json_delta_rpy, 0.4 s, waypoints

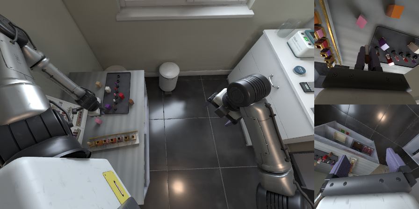R 493 19 382, 0 0 -100, 0 -100 0, 94. L 113 469 124, 0 1 -100, 56 83 1, 12. Base. Camera 198 45 857, 26 30 -92, 76 -65 0

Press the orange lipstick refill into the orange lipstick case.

{"right": {"position": {"x": 0.0, "y": -0.1, "z": 0.0}}, "left": {"position": {"x": -105.8, "y": -103.2, "z": -4.6}, "rotation": {"roll": -0.3, "pitch": 0.1, "yaw": 2.2}, "grip": 0.09}, "base": {"forward": 0.1, "left": -0.1, "turn_left": 0.0}}
